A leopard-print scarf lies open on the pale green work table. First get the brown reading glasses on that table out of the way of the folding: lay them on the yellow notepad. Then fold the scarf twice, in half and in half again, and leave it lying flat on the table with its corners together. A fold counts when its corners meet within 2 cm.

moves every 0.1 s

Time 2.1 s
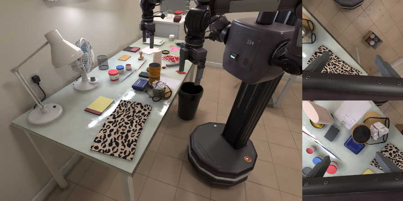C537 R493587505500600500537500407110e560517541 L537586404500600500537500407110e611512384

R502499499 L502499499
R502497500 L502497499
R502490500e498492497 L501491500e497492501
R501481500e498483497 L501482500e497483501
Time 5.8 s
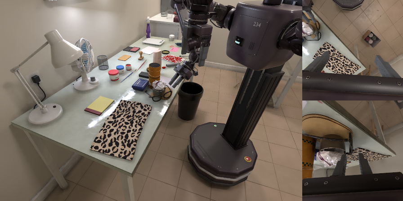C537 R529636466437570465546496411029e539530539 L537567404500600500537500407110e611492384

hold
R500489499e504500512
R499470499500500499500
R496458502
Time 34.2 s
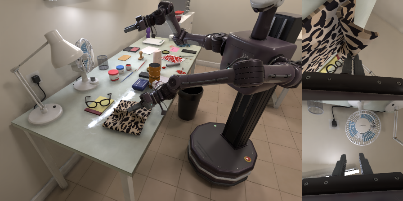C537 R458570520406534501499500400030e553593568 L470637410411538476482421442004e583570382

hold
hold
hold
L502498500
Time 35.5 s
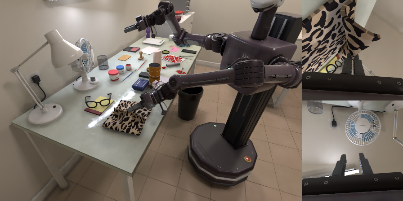C537 R458570520406534501499500400030e553593568 L470637410410538476482421441004e583570382

L507504530
L509506536
L509506535501499499500e491511520
L510508535506499498500e492512517
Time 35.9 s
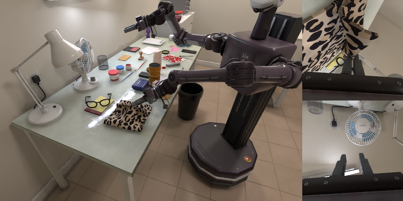C537 R458570520406534501499500400030e553593568 L473640426411539477482423439004e580573388

L511510535511500497500e494512511
L510513529512500497500
L509515524511501497500
L507516518510501497500
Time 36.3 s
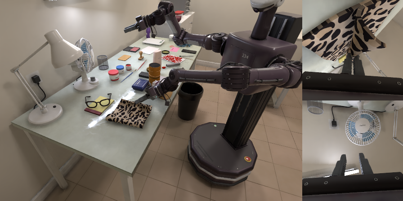C537 R458570520406534501499500400030e553593568 L477646438413547484478435428004e578579391

L505515514508500497500
L503510507505500498500
L502502502
hold
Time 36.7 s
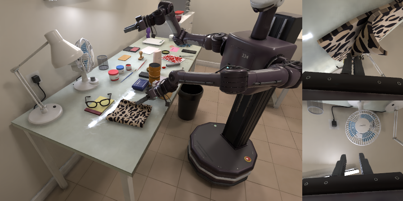C537 R458570520406534501499500400030e553593568 L478650441414550487477440424004e578582391

hold
hold
L500500502
L498500504501500500500
L497500505
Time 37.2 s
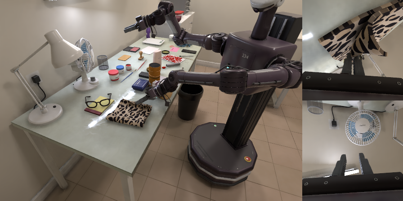C537 R458570520406534501499500400030e553593568 L477650442414550487477440424004e578582392

L498500505502500500500
hold
L501499500
L501499499
hold
L501499499500500500521
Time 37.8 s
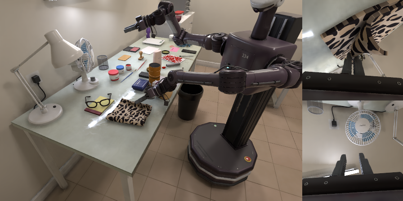C537 R458570520406534501499500400030e553593568 L476650443414550488477441423004e577583393

hold
hold
hold
hold
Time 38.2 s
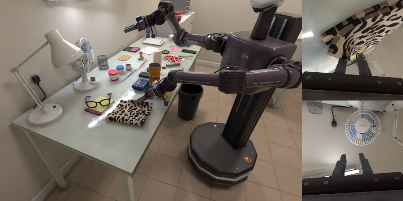C537 R458570520406534501499500400030e553593568 L476650443414550488477441423025e577583393

hold
L502498501
L504493507501500500500e498497506
L506486514503500499500
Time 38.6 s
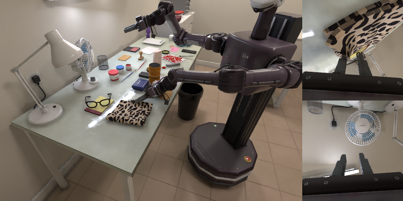C537 R458570520406534501499500400030e553593568 L477649445414550489476442422025e577582394

L505482514506500498500
L504482509509500497500
L502483502513500496500
L500484497515499496505
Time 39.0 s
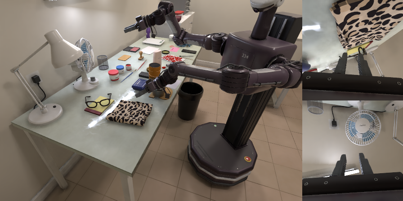C537 R458570520406534501499500400030e553593568 L478641449417556497474456414025e578581391

L498487493514495497500
L497490490511491497513
L496494487509488498500e499504504
L496496485508486499507e497504507
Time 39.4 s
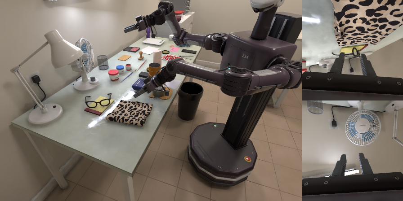C537 R458570520406534501499500400030e553593568 L476638444420559494486472405045e579582388

L496498484507485499500e496505510
L496499482507485498508
L495500482507485498500
L495502482507485498509
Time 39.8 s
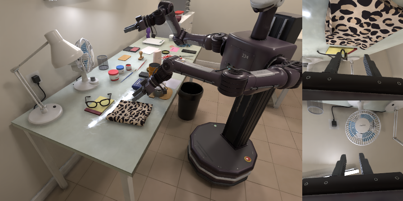C537 R458570520406534501499500400030e553593568 L473638436424563483508483402060e578584392

L496505482507485498500
L496506482507485499509
L496507482507484499500
L496508482507484498509
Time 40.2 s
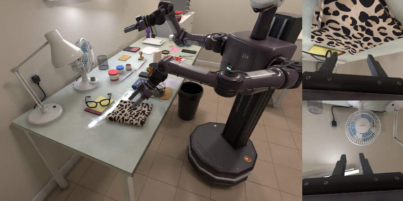C537 R458570520406534501499500400030e553593568 L471641429431567473531493405078e576588397

L496508483507485498500
L497508485506487499500
L499505490504492500500
L501500496501497500500
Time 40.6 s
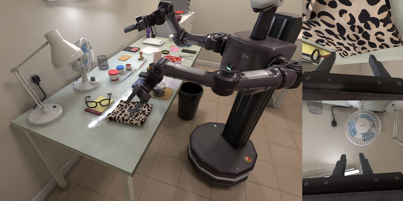C537 R458570520406534501499500400030e553593568 L469644423437571468546500411081e575590402

hold
hold
L500509500
L499518500
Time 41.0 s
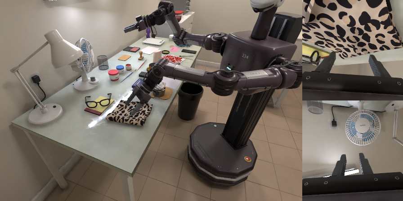C537 R458570520406534501499500400030e553593568 L469647424437571467546499411081e575591403

L499521500
L499517500e500507509
L501514500e499503508
L501509499500501500500e499504503
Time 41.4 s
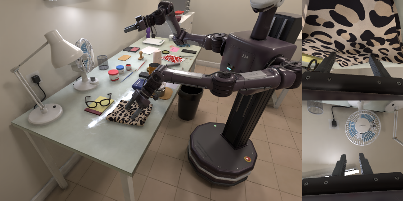C537 R458570520406534501499500400030e553593568 L468654424437570467545499411081e575594405

L499504496500507500500e501503489
L497503494501513500500e503500478
L497503492501516499500
L497503492500517499500
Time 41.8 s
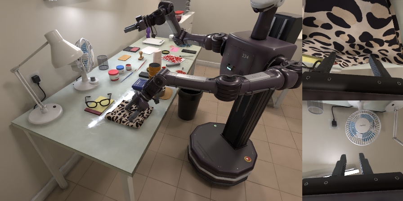C537 R458570520406534501499500400030e553593568 L466655422432571480528500404081e577594396

L497503493500517500500
L498502493500517500497
L498502494500517499490
L498503494500517499490
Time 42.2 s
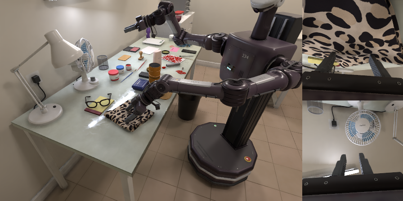C537 R458570520406534501499500400030e553593568 L464655420429570498503500400081e579593387

L498502495500517500490
L499502496499517500500
L499503497499517499509
L499503498500517499500
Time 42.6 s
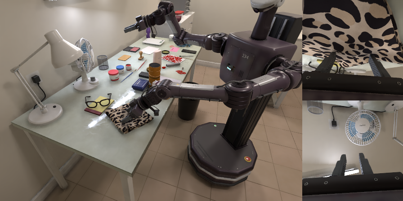C537 R458570520406534501499500400030e553593568 L463655419430570513481499402080e581592383

L500502500500517499500
L501503500500517499500
L501503500500517499500
L502503501500517499500
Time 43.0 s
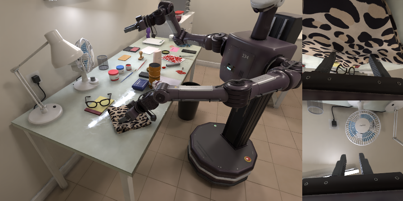C537 R458570520406534501499500400030e553593568 L462655419437571532454500411080e580592384

L502503501500517499500
L502503501499516500500
L503502501499510500500
hold
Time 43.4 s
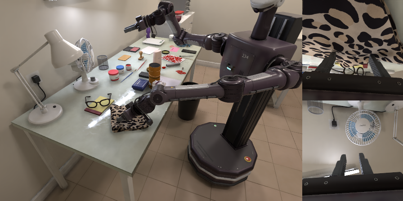C537 R458570520406534501499500400030e553593568 L461655420444571543439499421080e578592392

L504503500500501499500
hold
hold
L504485501
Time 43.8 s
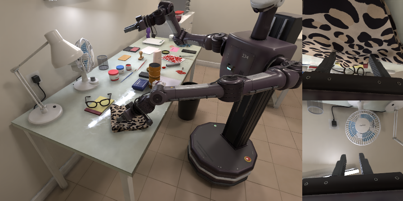C537 R458570520406534501499500400030e553593568 L462654420444571543439500421080e577592393

L504469503500499500495e502482491
L503471507499494500500
L504485509498488500489
L504493513497484501500
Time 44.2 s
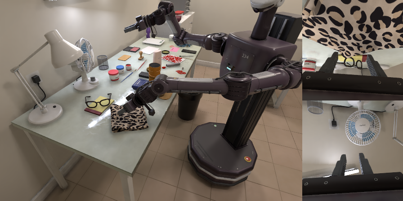C537 R458570520406534501499500400030e553593568 L462645423439572534449498414069e579586387

L503497514497482501495
L503499515497482501500
L504499516497482501494
L504499515498482501500
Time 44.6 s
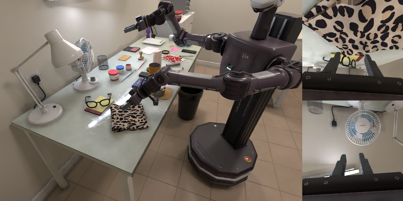C537 R458570520406534501499500400030e553593568 L463644430431572513475493403058e579586388

L504499515498482501494
L504500515497482501500e492499532
L505499515497483501494
L505498515497483501500
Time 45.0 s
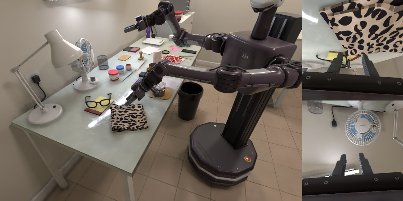C537 R458570520406534501499500400030e553593568 L464644437430571491502489401046e576585399

L505499513497483501500
L504500508498489500500
hold
R502498498 L502499498
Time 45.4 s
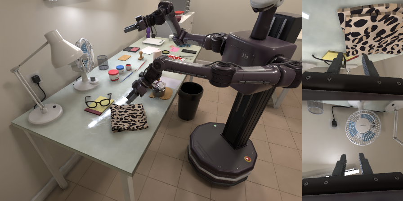C537 R458570520406534501499500400030e553593568 L465645440432570480515487402046e575586411

hold
hold
hold
hold
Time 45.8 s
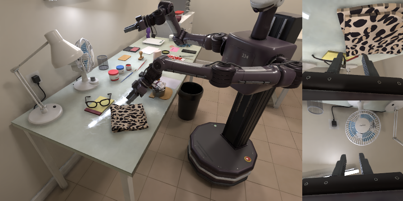C537 R458570520406534501499500400030e553593568 L465644440432570481515487402046e575586411

L503499500
hold
hold
hold
L500508500500499501500
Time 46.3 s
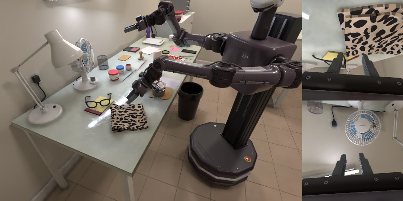C537 R458570520406534501499500400030e553593568 L465644440432570481514487402046e575586410

L499517501500498501500
L499520502500497500500
L499517501500497500500
L501515500
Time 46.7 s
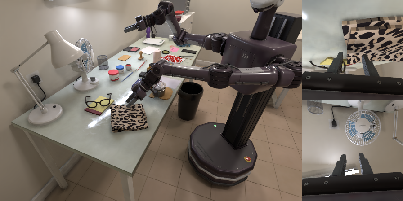C537 R458570520406534501499500400030e553593568 L464653441432570478518487403046e575591416

L501513499500500500491
L502508497
L503504495500500501482
L503504494
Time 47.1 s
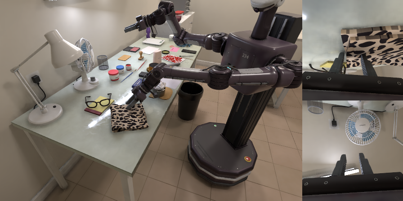C537 R459570520406534501499500400030e553593568 L464655441431569478518488402033e575593416

L503503492500500500490
L503503493500500500490
L504503494500500500490
L504503494500500500491
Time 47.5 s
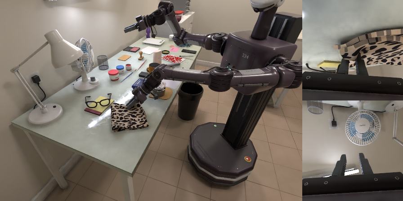C537 R458570520406534501499500400030e553593568 L464655438430568478519487403015e575593412

L503503494500500500493
L503504494500500500495
L503504494
L503503494500500500500
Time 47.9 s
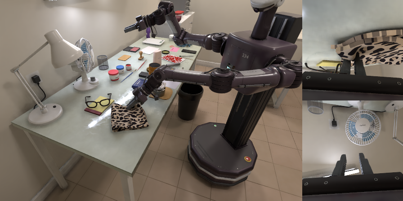C537 R459570520406534501499500400030e553593568 L464655437429567478519487403008e575593409

hold
hold
L502503497501500500500
L502499497507500501500
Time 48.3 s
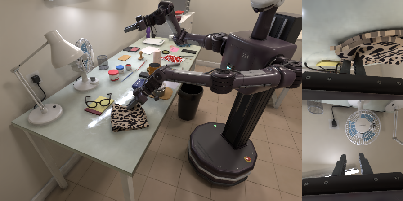C537 R458570520406534501499500400030e553593568 L464655437428566478518488402008e575593407

L503493496514500501500
L503488496518500502500
L502485496519500503500
L502485497518500503500
